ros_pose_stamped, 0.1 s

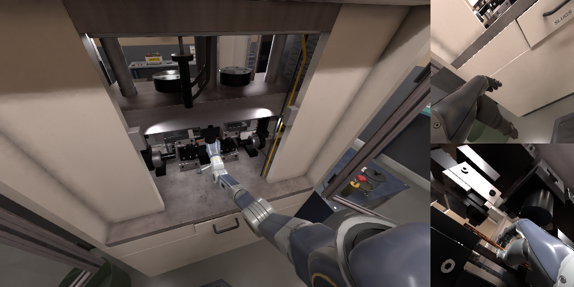R 773 -149 988, 97 0 -22, 22 1 97, 6, tips 15 35 124, 23 56 126, 7 56 126, -10 41 59, -22 40 54. L 169 172 697, 23 0 -97, -97 -8 -23, 96, tips 15 12 123, 21 -106 124, 4 -106 125, -13 -107 122, -28 -104 102. Base. Head -15 40. Camera 115 -22 1525, 74 -20 -64, -26 -97 0
right_pose: {position: {x: 0.7727, y: -0.1488, z: 0.9885}, orientation: {x: 0.552, y: 0.555, z: 0.438, w: 0.443}}
right_gripper: {position: 0.0058}
right_thumb: {thumb_x: 0.0147, thumb_y: 0.0350, thumb_z: 0.1244}
right_index: {index_x: 0.0234, index_y: 0.0559, index_z: 0.1257}
right_middle: {middle_x: 0.0068, middle_y: 0.0559, middle_z: 0.1255}
right_ring: {ring_x: -0.0103, ring_y: 0.0412, ring_z: 0.0592}
right_little: {little_x: -0.0216, little_y: 0.0404, little_z: 0.0536}
left_pose: {position: {x: 0.1694, y: 0.1722, z: 0.6974}, orientation: {x: -0.729, y: 0.674, z: -0.086, w: 0.081}}
left_gripper: {position: 0.0960}
left_thumb: {thumb_x: 0.0150, thumb_y: 0.0120, thumb_z: 0.1231}
left_index: {index_x: 0.0211, index_y: -0.1057, index_z: 0.1242}
left_middle: {middle_x: 0.0040, middle_y: -0.1062, middle_z: 0.1253}
left_ring: {ring_x: -0.0126, ring_y: -0.1069, ring_z: 0.1215}
left_little: {little_x: -0.0281, little_y: -0.1044, little_z: 0.1022}
base: {forward: 0.0000, left: 0.0000, turn_left: 0.000}
head: {pan: -0.263, tilt: 0.699}

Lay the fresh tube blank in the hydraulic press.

right_pose: {position: {x: 0.7758, y: -0.1492, z: 0.9834}, orientation: {x: 0.553, y: 0.555, z: 0.436, w: 0.443}}
right_gripper: {position: 0.0000}
right_thumb: {thumb_x: 0.0158, thumb_y: 0.0420, thumb_z: 0.1221}
right_index: {index_x: 0.0228, index_y: 0.0528, index_z: 0.1247}
right_middle: {middle_x: 0.0064, middle_y: 0.0536, middle_z: 0.1242}
right_ring: {ring_x: -0.0100, ring_y: 0.0410, ring_z: 0.0598}
right_little: {little_x: -0.0212, little_y: 0.0404, little_z: 0.0534}
left_pose: {position: {x: 0.1692, y: 0.1722, z: 0.6974}, orientation: {x: -0.729, y: 0.674, z: -0.086, w: 0.081}}
base: {forward: 0.0000, left: -0.0001, turn_left: 0.000}
